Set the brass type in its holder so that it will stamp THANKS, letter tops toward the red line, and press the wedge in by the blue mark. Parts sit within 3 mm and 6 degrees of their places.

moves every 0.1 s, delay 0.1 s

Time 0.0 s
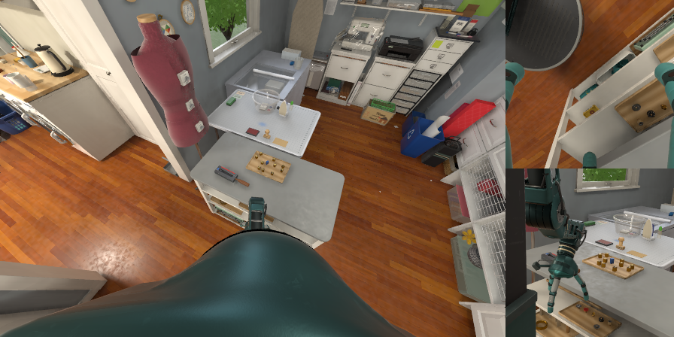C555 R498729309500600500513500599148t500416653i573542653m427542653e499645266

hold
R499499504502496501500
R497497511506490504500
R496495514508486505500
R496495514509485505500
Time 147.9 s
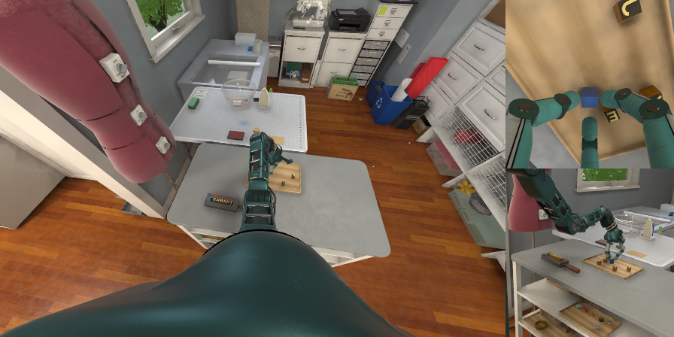C555 R519679381500600501411501454027t500479653i519511653m481511653e501623306

Rt500502500
Ri497498500
Rt500501499i497498500
Rt500502498
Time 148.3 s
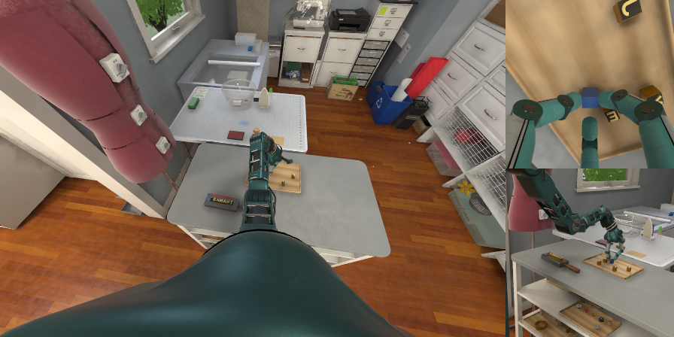C555 R519679381500600501411501454024t500482653i517510654m481511653e501623306

Rt500502497i497498500
Rt500503497i496498500
hold
Rt500503500
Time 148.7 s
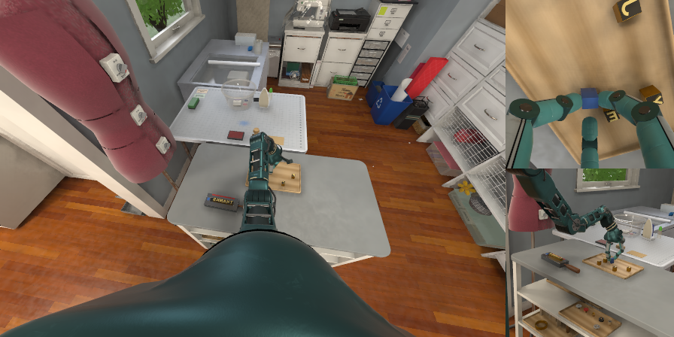C555 R519679381500600501411501454022t500482651i516509655m481511653e501623306

R500495500t500504501e500494500
R500487500e500486500
R500479500e500480500
R500476500e500478500
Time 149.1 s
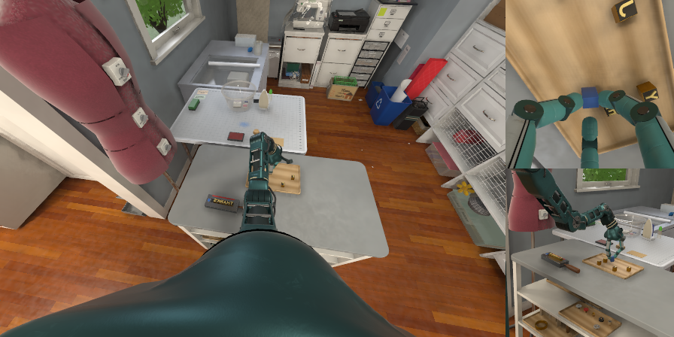C555 R519678381500600501411501454022t500483653i516509656m481511653e501623306

R500477500e500478500
R500482500e500479500
R500491500
hold
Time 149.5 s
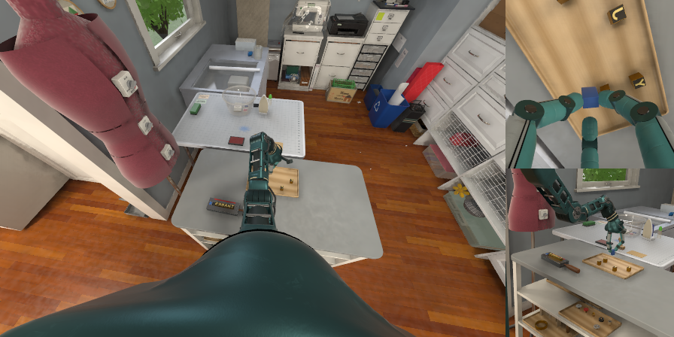C555 R519679381500600501411501454022t500483653i516509656m481511653e501624306

hold
hold
hold
R494499496
R488500492499499500500
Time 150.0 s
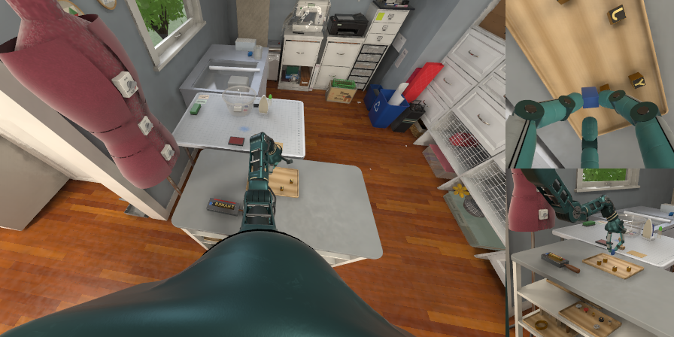C555 R519679381500600501411501454022t500483653i516509656m481511653e501623306

R483500489499497500500
R480499488500497500500
R476500486499497500500
R473500484499496501500
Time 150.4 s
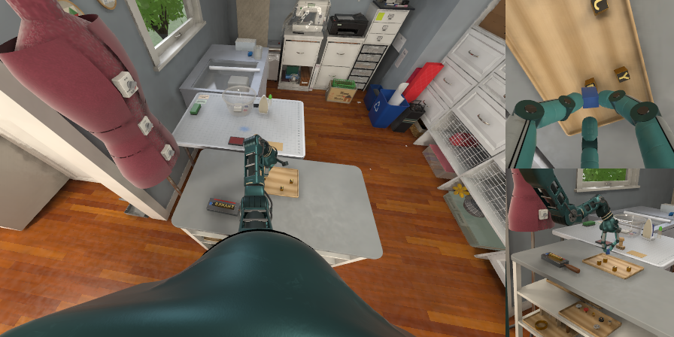C555 R511679375500600500413500451022t500483653i516509656m481511653e497628300

R469500482499495501500
R465501479499495500500
R461501478498495500500
R459500477498495501500
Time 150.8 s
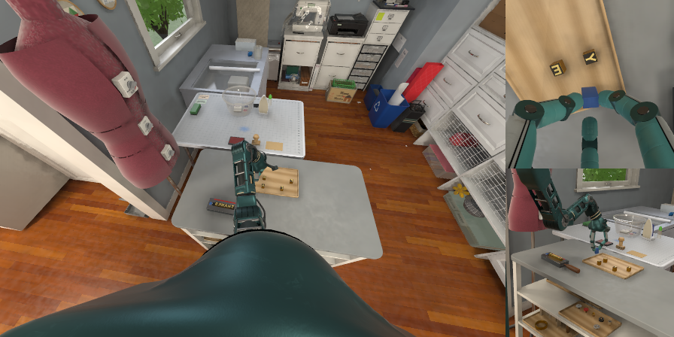C555 R499679368500600499416500445022t500483653i516509656m481511653e492632294

R458500477498494501500
R459500477498494501500
R460500477498495501500
R461499477499495501500
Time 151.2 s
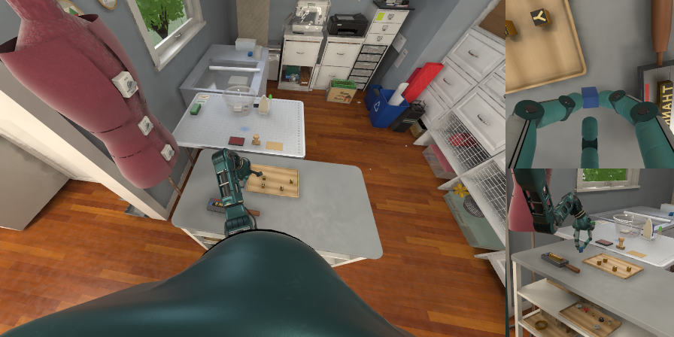C555 R481679358500600497421498438022t500483653i516509656m481511653e486635287

R462500477499494501500
R463500478498495501500
R466501480498496501500
R470501482499495501500
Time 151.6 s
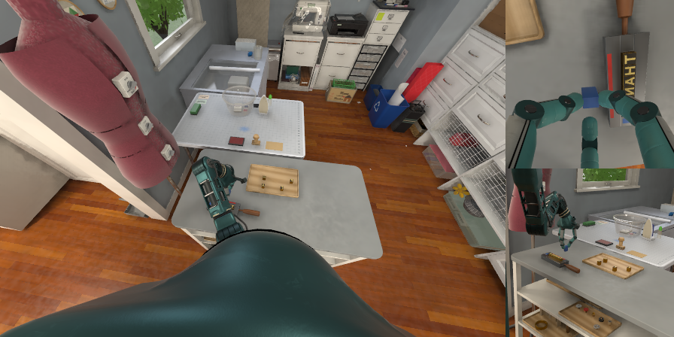C555 R464679348499600495427496432022t500483653i516509656m481511653e481637282

R474501483499496501500
R477501485499497500500
R481501489499497500500
R484501492
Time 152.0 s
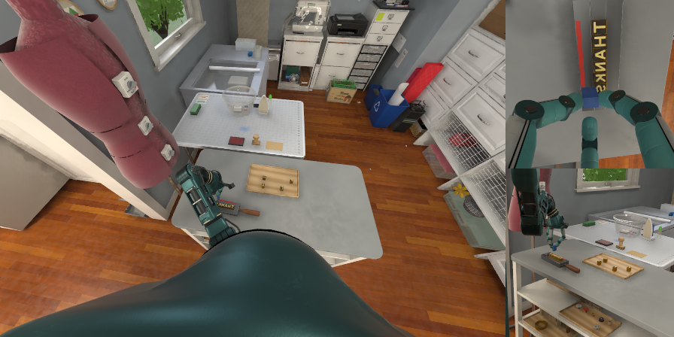C555 R452680340499600494431495428022t500483653i516509656m481511653e477638278

R490503495499499501500
R495505497
R498504499
hold
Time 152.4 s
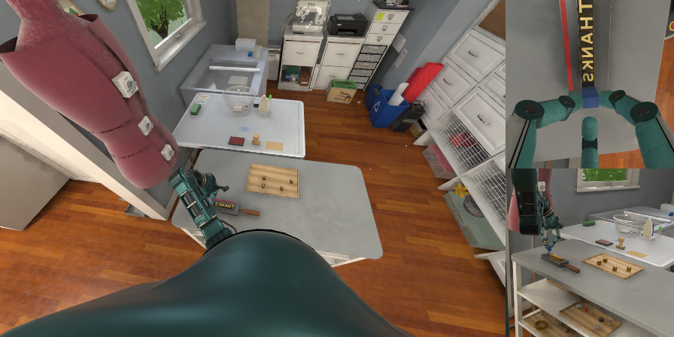C555 R447681337499600493432494427022t500483653i516509656m481511653e475637278

hold
R501500500
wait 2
R500501500
R500503501500500501500
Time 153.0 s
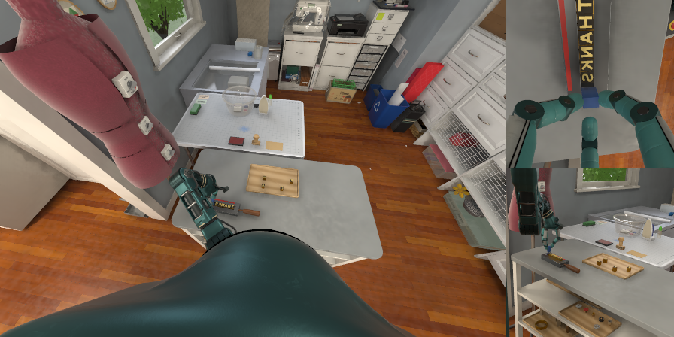C555 R447682337498600493432494427022t500483653i516509656m481511653e475637278

R500505501499501501500
R501505500499501501500
R501504501500501501500
R501504500500501501500
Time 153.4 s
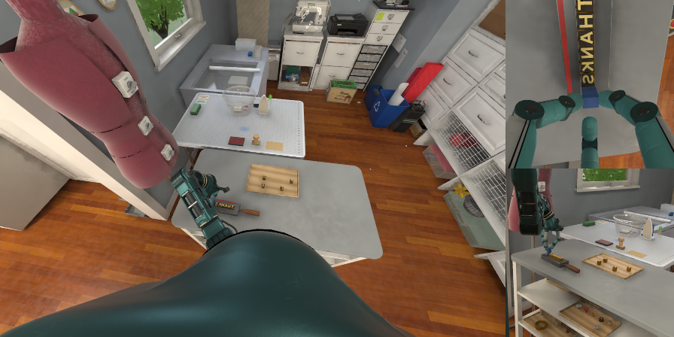C555 R447684338497600492432492427022t500483653i516509656m481511653e476637278

R500503500
R500502500499500501500
hold
hold
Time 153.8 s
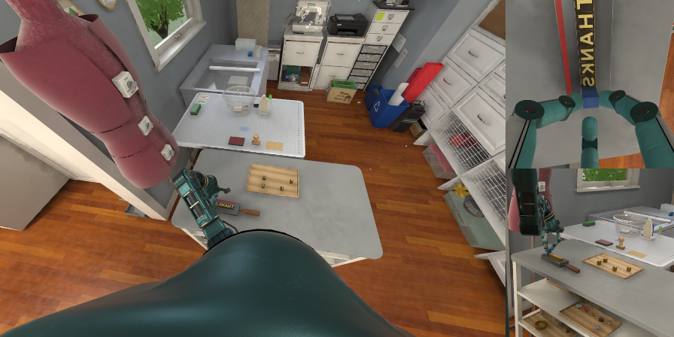C555 R447685338496600491431491428022t500483653i516509656m481511653e476638278

hold
R500500500
R500501500
R500502500
R500503500
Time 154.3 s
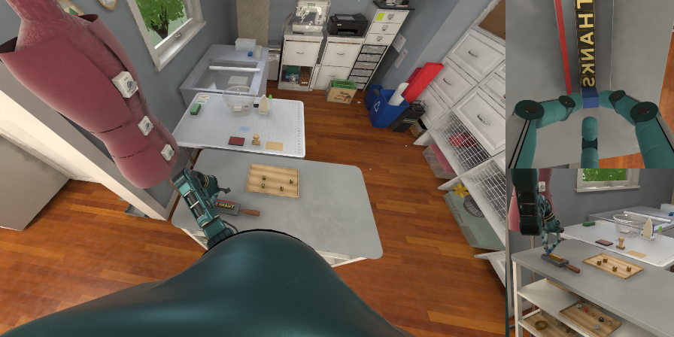C555 R447685338496600491431491428022t500483653i516509656m481511653e476638278

R500503500
R500503500
R500502500
hold
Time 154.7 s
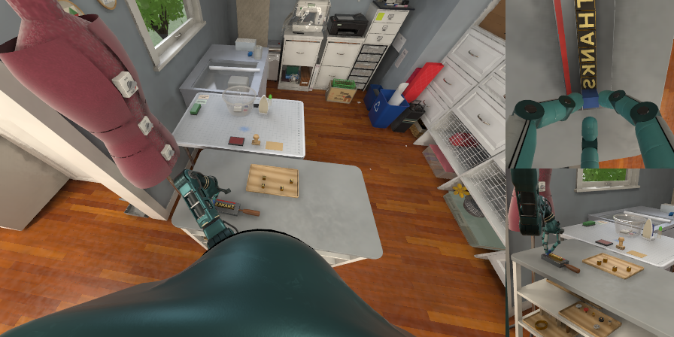C555 R447687338496600491431490428022t500483653i516509656m481511653e476638278

hold
R500501500
R500502500
R500502500
R500502500
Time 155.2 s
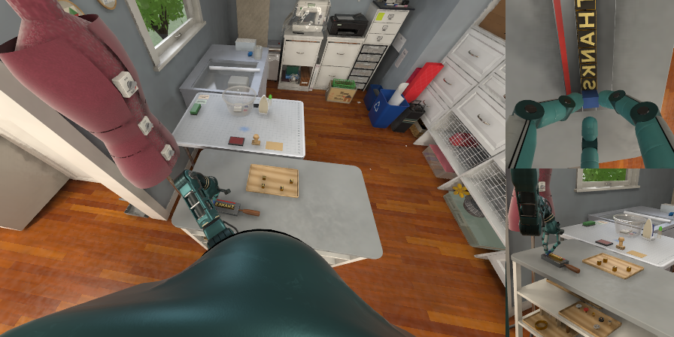C555 R447687338496600491431490428022t500483653i516509656m481511653e476638278

R500502500
R500502499
hold
R500500500
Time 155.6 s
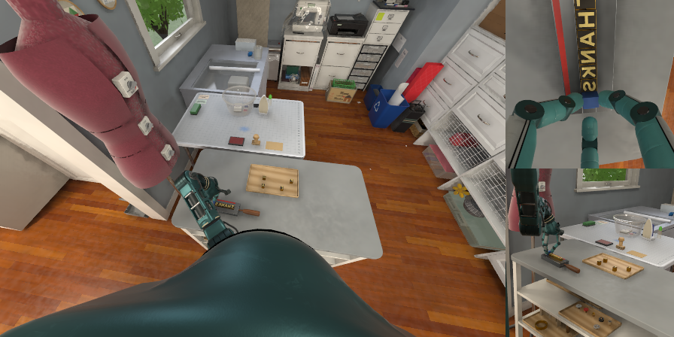C555 R447688338496600491431490428022t500483653i516509656m481511653e476638277

hold
hold
hold
R500501500
R500502500
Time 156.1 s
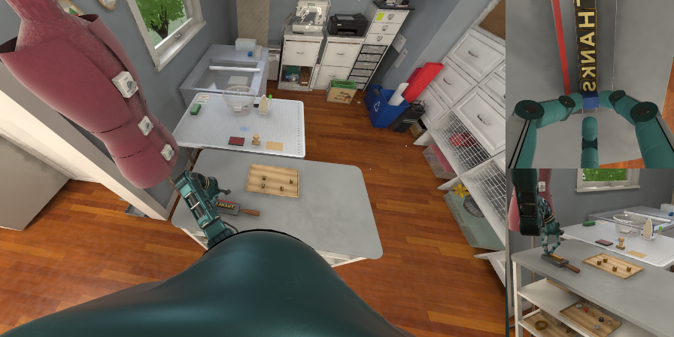C555 R447688338496600491431491428022t500483653i516509656m481511653e476638277

R500502500
R500502501
R500503501
hold
